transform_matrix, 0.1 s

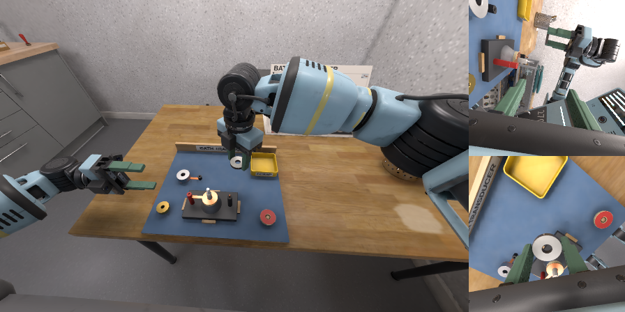R 519 11 143, 0 0 -100, -67 -74 0, 44. L 442 245 151, 0 -100 0, -1 0 100, 66. Base. Camera 220 5 475, 69 4 -72, 6 -100 0
right matrix: 0.739 -0.674 -0.004 0.519 -0.674 -0.739 0.000 0.011 -0.003 0.003 -1.000 0.143; gripper: 0.044
left matrix: 1.000 -0.006 0.002 0.442 0.002 0.000 -1.000 0.245 0.006 1.000 0.000 0.151; gripper: 0.066
base: 0.000 0.000 0.000

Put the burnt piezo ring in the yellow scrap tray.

right matrix: 0.727 -0.686 0.005 0.550 -0.686 -0.727 0.002 -0.019 0.002 -0.005 -1.000 0.138; gripper: 0.039
